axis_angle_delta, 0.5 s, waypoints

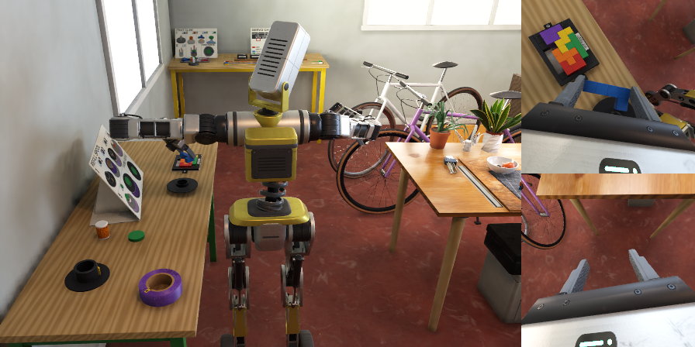R 546 -491 114, 16 -57 -81, -96 -27 0, 72. L 401 338 132, 41 -43 -81, -72 -69 0, 80. Base. Camera -1432 131 951, 89 -6 -45, -7 -100 0

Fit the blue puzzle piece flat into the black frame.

right position: 0.0 0.0 0.0
left position: 4.4 1.6 -0.8; rotation: 0.00 -0.01 1.00 29.9; gripper: 7.1
base: 0.0 0.0 0.0
